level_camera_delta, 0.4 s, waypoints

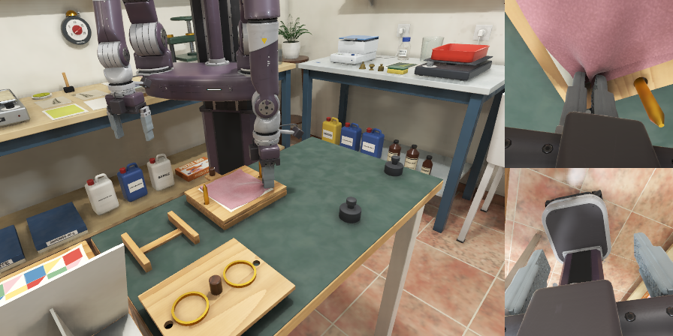R -367 330 851, 0 100 0, -96 0 29, 94. L 20 445 737, 0 100 0, -15 0 99, 10. Base. Camera 490, -3 48 88, 100 5 0

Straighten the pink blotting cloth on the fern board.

R500500500500500500500 L500502504500499500497 B501499500
